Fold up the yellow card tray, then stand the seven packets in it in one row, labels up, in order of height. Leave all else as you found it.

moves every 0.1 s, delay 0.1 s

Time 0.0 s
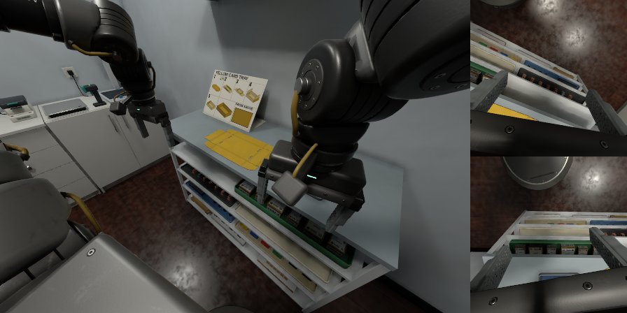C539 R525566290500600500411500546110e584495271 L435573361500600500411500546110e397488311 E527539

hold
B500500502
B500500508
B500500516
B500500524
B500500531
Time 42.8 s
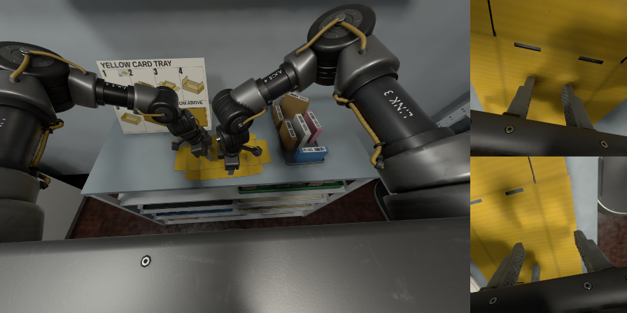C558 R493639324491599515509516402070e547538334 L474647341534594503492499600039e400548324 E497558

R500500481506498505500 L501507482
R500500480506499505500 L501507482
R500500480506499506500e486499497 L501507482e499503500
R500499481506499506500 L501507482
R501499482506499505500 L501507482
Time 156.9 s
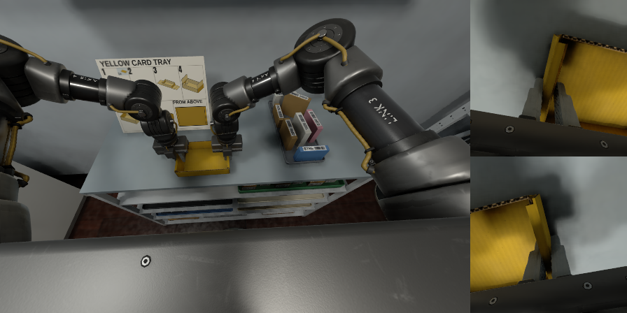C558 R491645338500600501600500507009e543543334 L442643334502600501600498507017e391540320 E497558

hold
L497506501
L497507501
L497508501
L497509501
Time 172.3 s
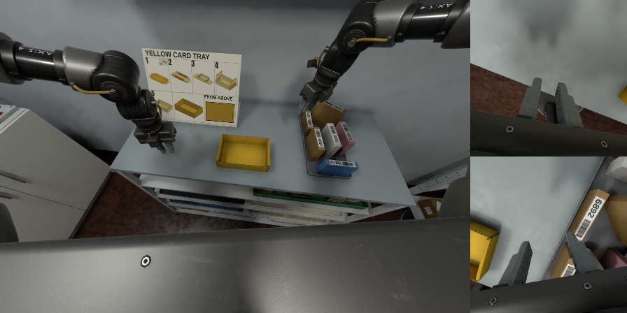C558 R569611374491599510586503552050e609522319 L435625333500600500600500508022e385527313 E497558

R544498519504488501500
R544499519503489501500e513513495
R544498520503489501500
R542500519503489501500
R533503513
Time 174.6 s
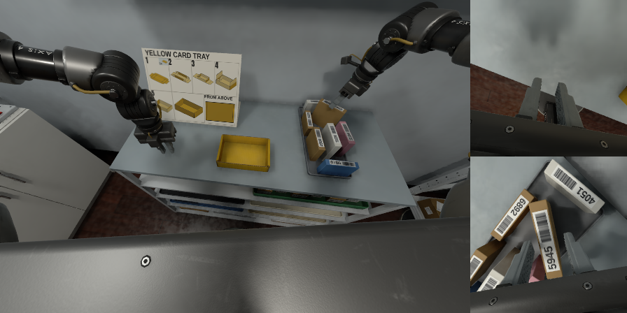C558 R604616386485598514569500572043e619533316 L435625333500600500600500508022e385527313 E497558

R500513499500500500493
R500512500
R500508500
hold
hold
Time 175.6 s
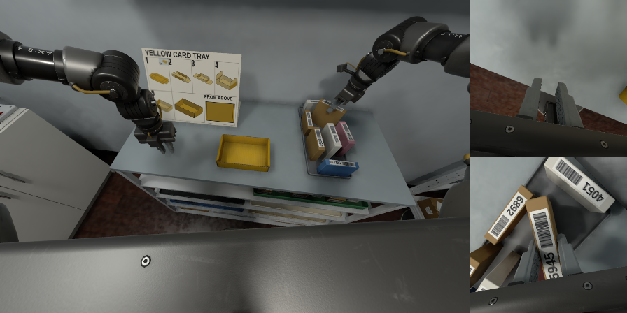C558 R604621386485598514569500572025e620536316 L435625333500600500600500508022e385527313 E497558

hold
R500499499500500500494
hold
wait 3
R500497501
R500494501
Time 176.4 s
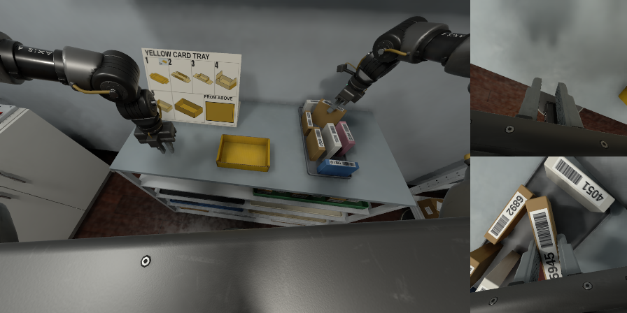C558 R604621386485598514569500572024e620535316 L435625333500600500600500508022e385527313 E497558

R500492500
R500490500
R500486500
R499481500
R498479499
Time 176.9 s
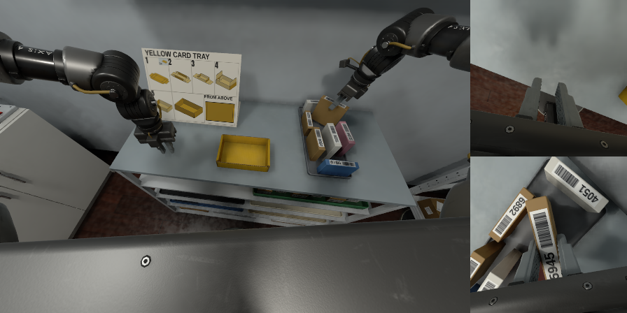C558 R604615386485598514569500572024e619532315 L435625333500600500600500508022e385527313 E497558

R498478500
R498479500
R496480500
R486486500500503500500
R474491500500506500500
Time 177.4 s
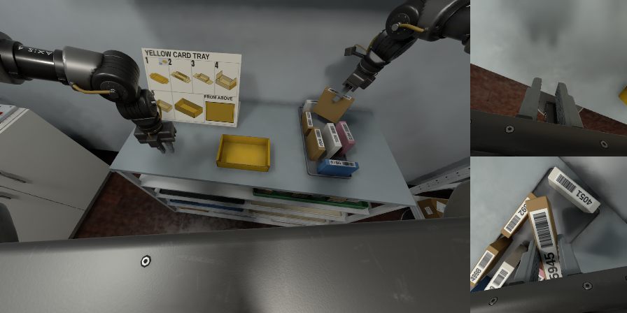C558 R601606386485598514570500571024e618527315 L435625333500600500600500508022e385527313 E497558

R466495500500507500500e495494504
R464495499500507500500
R464495499500506501500
R464496498500507501500
R462497494500511500500
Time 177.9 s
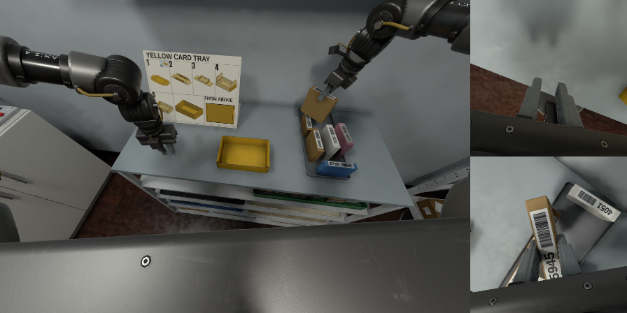C558 R584606386487598516578500562024e614527318 L435627333500600500600500508022e385529314 E497558

R459499488500514500500
R456499484500516500500
R456499483500516500500
R456499483500516500500
R457500482500516501500e478490508
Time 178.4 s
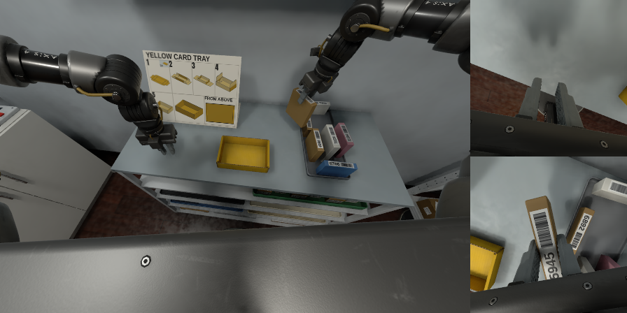C558 R562605379492598519592500539024e608527321 L435627333500600500600500508022e385529314 E497558

R458500481500513501500
R458500480500510500500e474489509
R458500479499509500500
R458500479499509500500e468489509
R458501479500509500500e466487507
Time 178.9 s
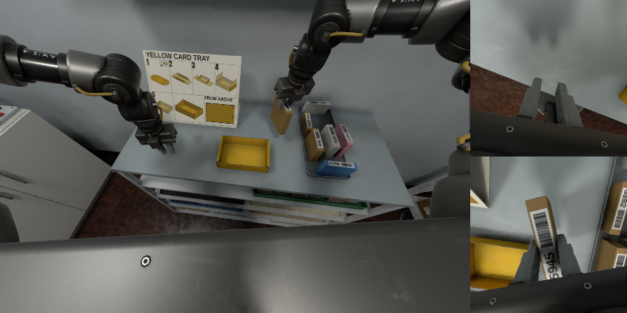C558 R541606369496598520598500520024e594522326 L435627333500600500600500508022e385528314 E497558

R458501479500508500500
R458501478500508500500
R459501478500509500500e462494507
R459501478500509500500e457486503
R458500478500509500500
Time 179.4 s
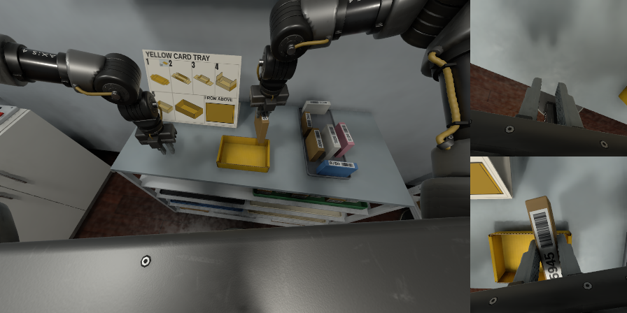C558 R522606359499598521600500506024e580519329 L435627333500600500600500508022e385529313 E497558

R458500478500508500500
R459501479500508500500e458498500
R459501479500508500500
R460501480500508500500e453491492
R467502484500505501500
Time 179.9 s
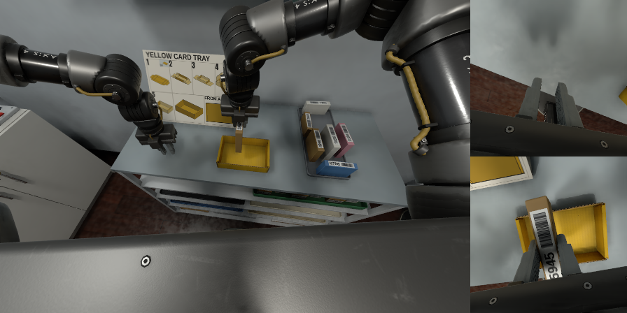C558 R498607347502598521600500490024e552515328 L435627333500600500600500508022e385529313 E497558

R476503489
R482504492e481501497
R485505494500500500500
R491503496
hold
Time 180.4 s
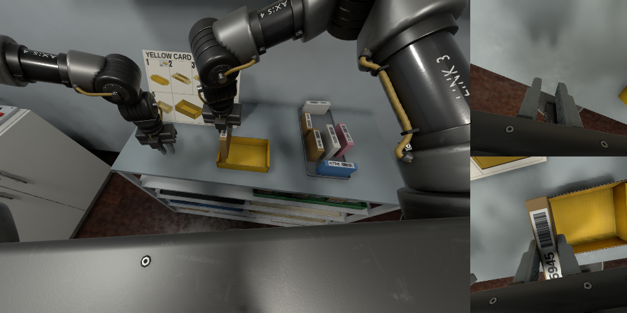C558 R489610343502598521599500489024e542515327 L435627333500600500600500508022e385529314 E497558

hold
hold
R501499500
hold
R499501500500501500500
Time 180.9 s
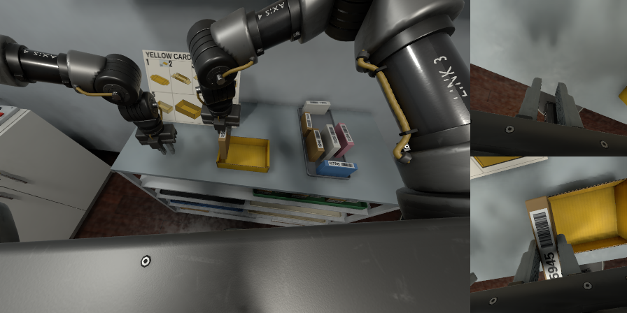C558 R489609343502598521599500489024e542515327 L435627333500600500600500508022e385529314 E497558

R499505500
R499509500
R500510500
R500511501
R500513500
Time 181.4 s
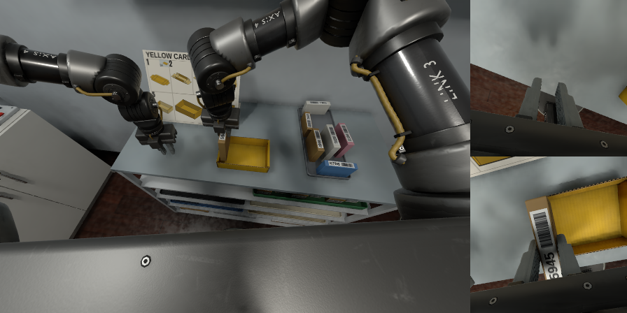C558 R489613344502598521599500488024e541517327 L435627333500600500600500508022e385529314 E497558

R500514499
R500514499
R500514500
R500514500
R499511500
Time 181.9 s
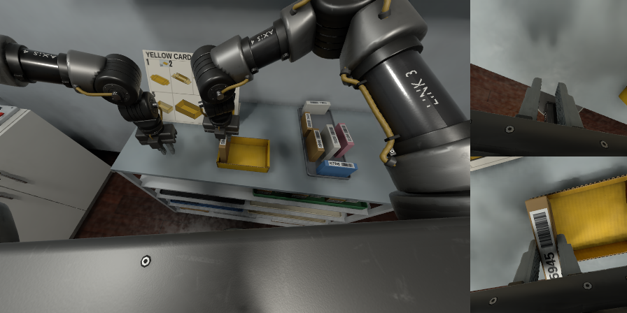C558 R489621344502598521599500488024e540524329 L435627333500600500600500508022e385529314 E497558

R498505500
R498501500
R498499500
R498500500
R497500500
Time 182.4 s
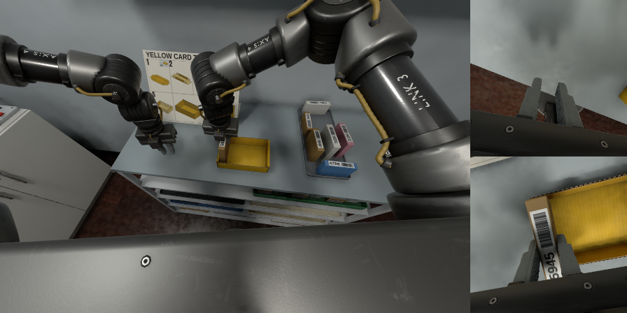C558 R488623344502598521599500488024e539525329 L435627333500600500600500508022e385529314 E497558

R498500500
R499501500
hold
R500502500
hold
hold
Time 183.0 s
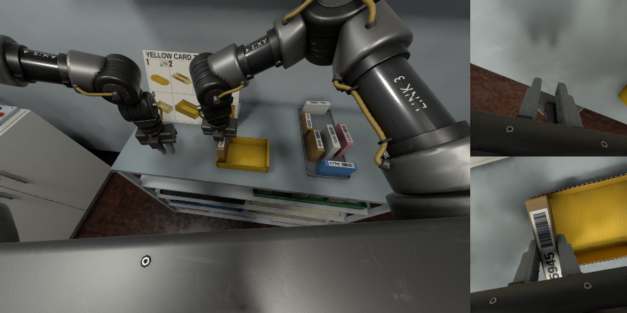C558 R487624344502598520599500488024e538526329 L435627333500600500600500508022e385529314 E497558

R500502500500500500516
hold
hold
hold
hold
hold
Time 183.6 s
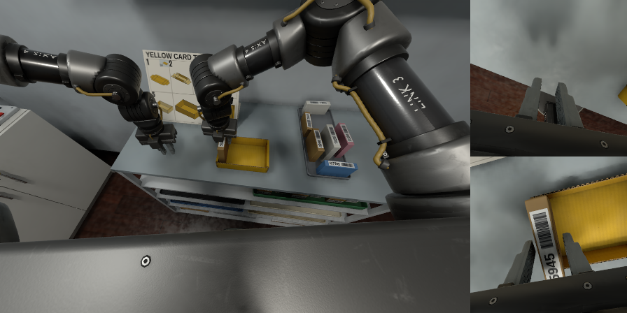C558 R487624344503598520599500488040e538526329 L435627333500600500600500508022e385529314 E497558

R501496499
R501489499
R501484500
R501482500
R501482500
R501482499
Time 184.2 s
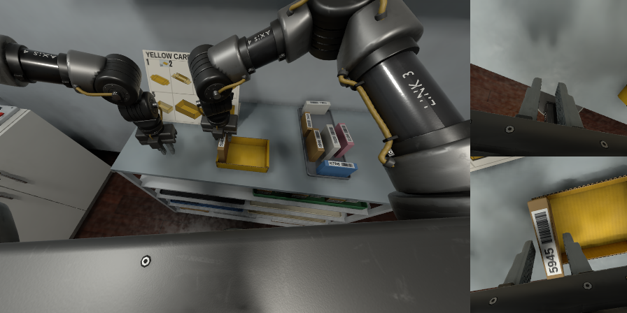C558 R487619344502598521599500488040e539522329 L435627333500600500600500508022e385529314 E497558

R512486503500500500504
R531491509e530489502
R547496515499500500500
R554498517498500500500
R554498517
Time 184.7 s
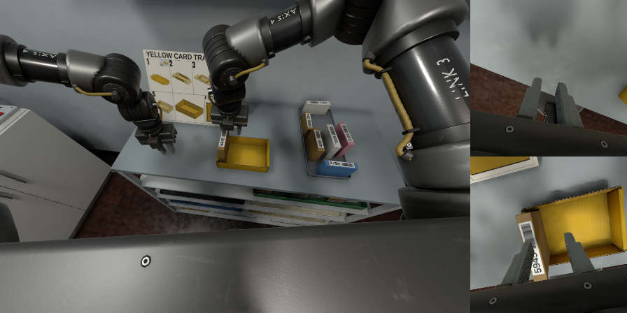C558 R501612348502598520599500488044e556516330 L435627333501600500600500508022e385528314 E497558

R554497517498500500500
R552496516e549496496
R552496517498500500500
R553497517
R552497517
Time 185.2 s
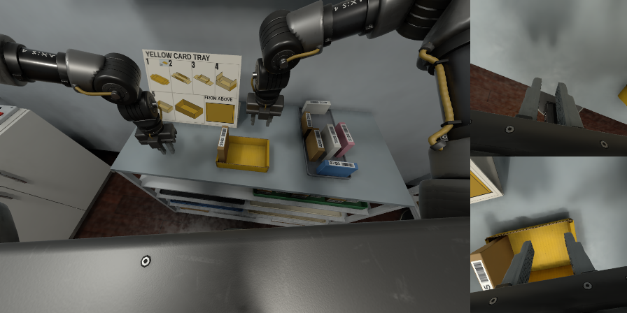C558 R525611356502598517599500488044e576515328 L435627333500600500600500508022e385528314 E497558

R552498517499500500500e540499490
R552498516498500500500
R552498515
R552498515499500500500
R547501516
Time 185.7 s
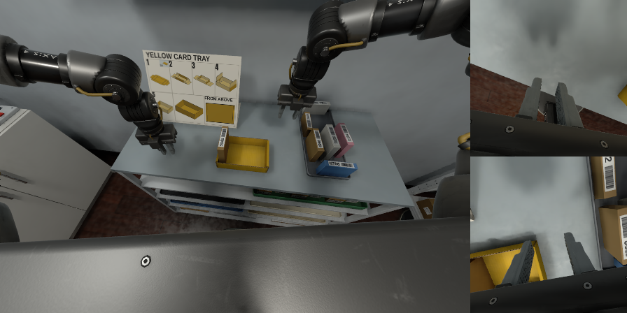C558 R554610365501599515599500488044e601517322 L435627333500600500600500508022e385529314 E497558

R536506516
R528510517
R525511518e508516501
R525512518
R525512517
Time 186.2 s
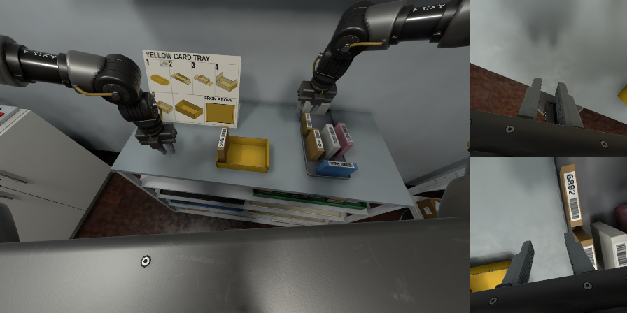C558 R571613373501599514599500488044e608523320 L435627333500600500600500508022e385528314 E497558

R526511516500500500500
R525511516e506515502
R521514513
R512520508
R506524503
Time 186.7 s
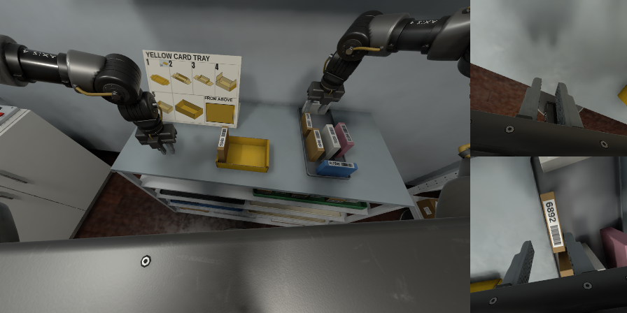C558 R583621381501599514599500488044e610530321 L435627333500600500600500508022e385529314 E497558

R503526502
R502520501
hold
R501502500
hold
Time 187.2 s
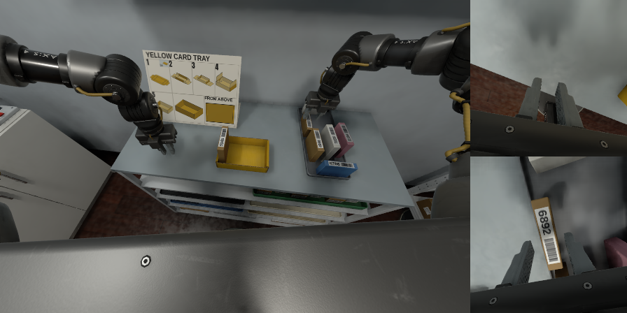C558 R584630382501599514599500488044e609535322 L435627333500600500600500508022e385529314 E497558

hold
R500503500500500500494
R500507501
R500509501
R500509501500500500496
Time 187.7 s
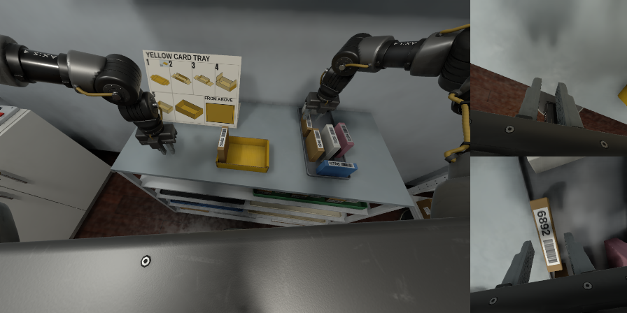C558 R584632382501599514599500488038e609537323 L435627333500600500600500508022e385529314 E497558

R500509500
R500508499
R500508500
R500508500
hold
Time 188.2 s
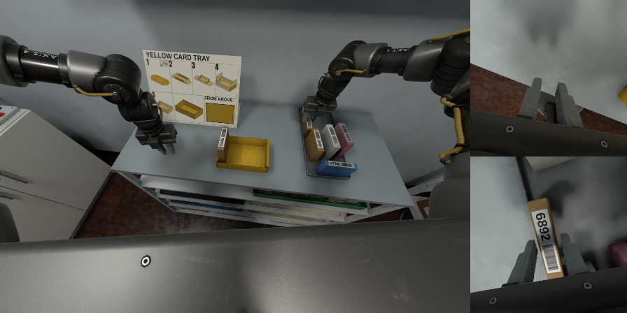C558 R584636382501599514599500488034e609540324 L435627333500600500600500508022e385529314 E497558

hold
hold
R500500500500500500494
R500500500
hold
R500500500500500500494
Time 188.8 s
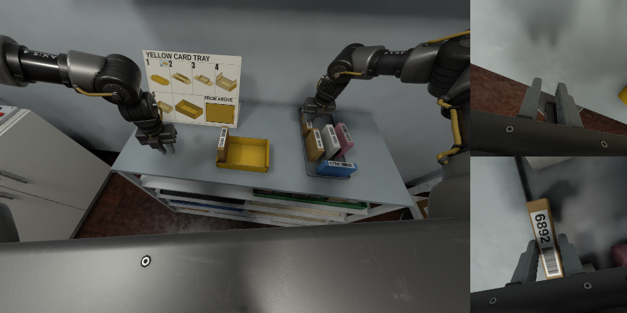C558 R584637382501599514599500488028e609540324 L435627333500600500600500508022e385529314 E497558

hold
R500500500500500500494
hold
R500500499500500500494
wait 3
R500497500
R500495500
R500493501
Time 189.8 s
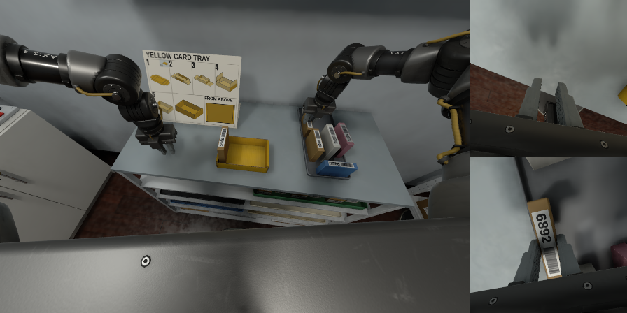C558 R584637382501599514599500488024e609540324 L435627333500600500600500508022e385529314 E497558

R499492500
R496485500
R491478501
R481478502
R474483501
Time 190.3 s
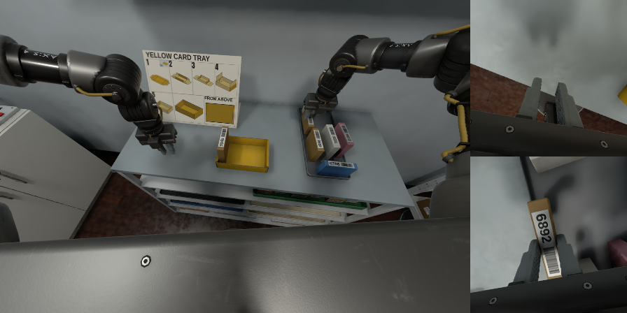C558 R582629382501599514599500488024e607535324 L435627333500600500600500508022e385529314 E497558

R470487501
R470487501
R471487502
R471488500
R470492489
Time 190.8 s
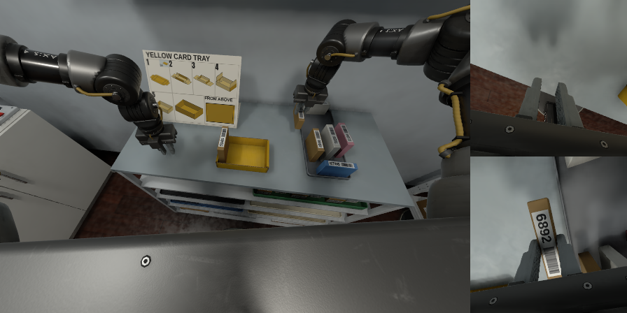C558 R567623383502599514599500488024e598532327 L435627333500600500600500508022e385529314 E497558

R470496477
R470498470
R470499469
R469499470
R470500470
